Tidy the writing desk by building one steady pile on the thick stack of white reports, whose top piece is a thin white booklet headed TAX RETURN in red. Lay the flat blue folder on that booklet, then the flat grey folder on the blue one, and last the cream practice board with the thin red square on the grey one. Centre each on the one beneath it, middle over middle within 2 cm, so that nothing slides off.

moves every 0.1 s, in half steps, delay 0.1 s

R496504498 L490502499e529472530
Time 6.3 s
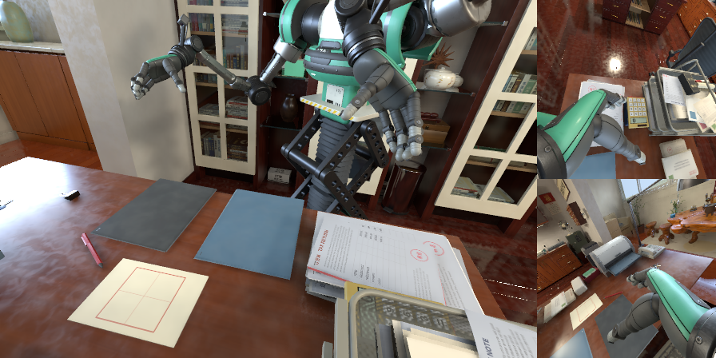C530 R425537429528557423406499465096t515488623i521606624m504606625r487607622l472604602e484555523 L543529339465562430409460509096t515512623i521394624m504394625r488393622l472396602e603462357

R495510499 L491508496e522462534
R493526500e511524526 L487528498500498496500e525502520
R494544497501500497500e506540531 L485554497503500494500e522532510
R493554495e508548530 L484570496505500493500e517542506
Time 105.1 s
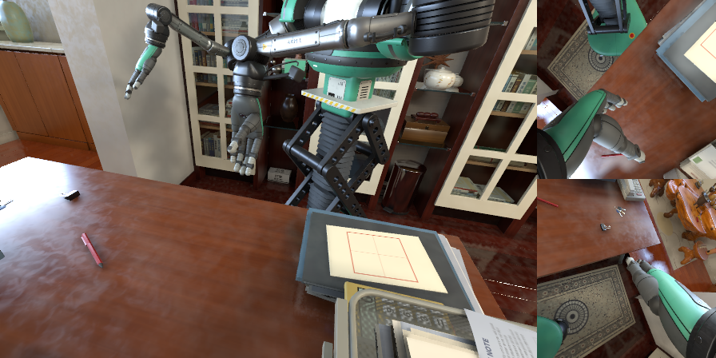C530 R408546470532594513412534467030t555604575i527644596m505653602r482645597l460621588e461523528 L487560372474564428478423440096t515510624i521401626m504396626r487396622l473400605e556494351

hold
hold
hold
Rl500499501
Rl500502497
done
